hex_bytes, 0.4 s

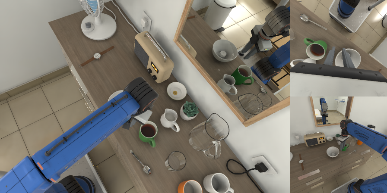R 13 835 272, -12 99 0, -86 -10 50, 30. Camera 952, 9 90 43, 99 -10 0

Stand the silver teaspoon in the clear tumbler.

8FC7C782690E8FD4EBC46
